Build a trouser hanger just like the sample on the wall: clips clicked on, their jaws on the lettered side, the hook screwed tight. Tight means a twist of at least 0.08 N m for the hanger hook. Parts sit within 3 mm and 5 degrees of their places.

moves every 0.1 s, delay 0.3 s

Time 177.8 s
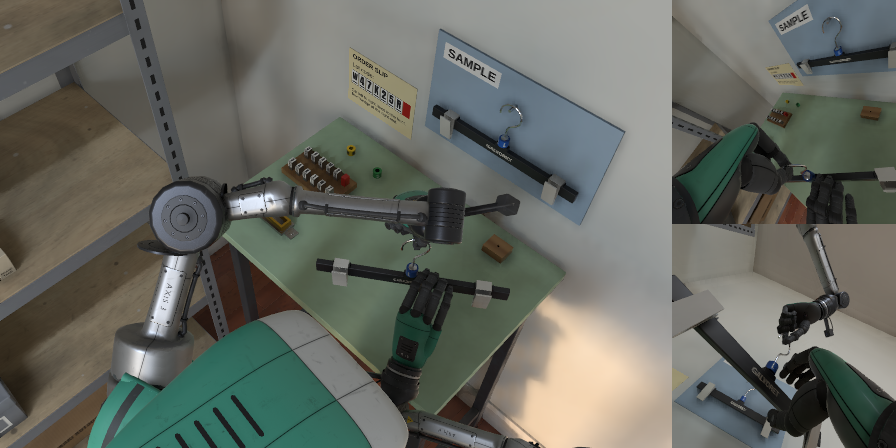C552 R542747407545498589493400501045t515516624i521576625m504575625r487574621l472576609e592749322 L535720412499600499523500403000t515458624i517452625m506456563r490458556l478458551e455673388

R500503500
hold
hold
hold
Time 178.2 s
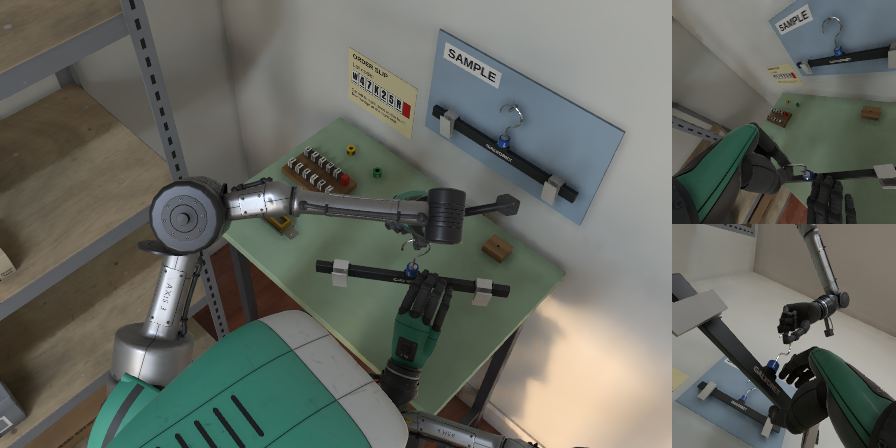C552 R541748407545497589493400501040t515519624i521574626m504575625r488575621l472577609e592750322 L535720412499600499523500403000t515458623i517452624m506455563r490457556l478458551e455673388

hold
hold
hold
hold
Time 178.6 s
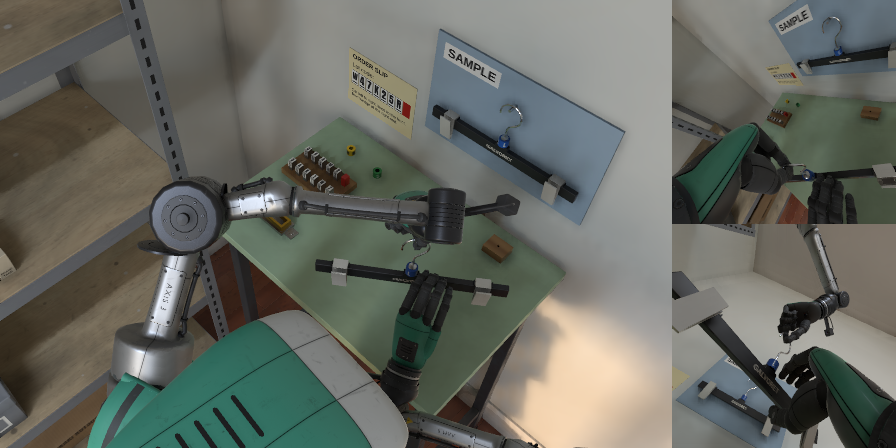C552 R542748407545497589493400501040t515519624i521574626m504575625r488575621l472577609e592750322 L535720412499600499523500403000t515458623i517452624m506455563r490457556l478458551e455673388

hold
hold
hold
hold
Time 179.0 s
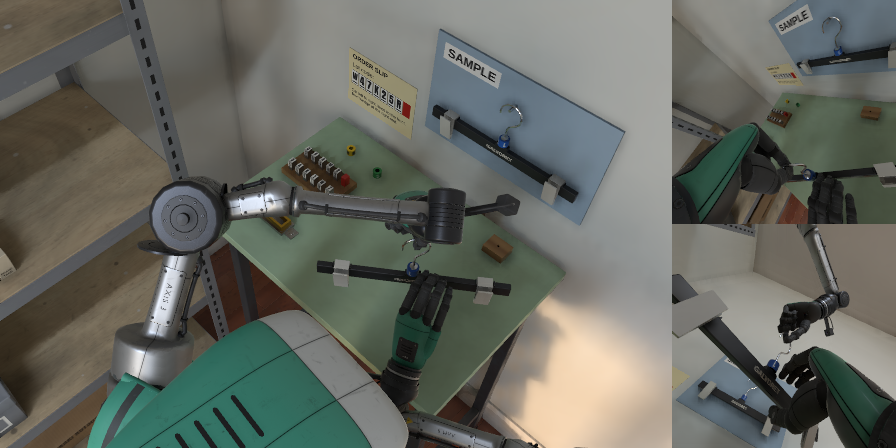C552 R542748407545497589493400501040t515519624i521574626m504575625r488575621l472577609e592750322 L535720412499600499523500403000t515458623i517452624m506455563r490457556l478458551e455673388

hold
hold
hold
hold
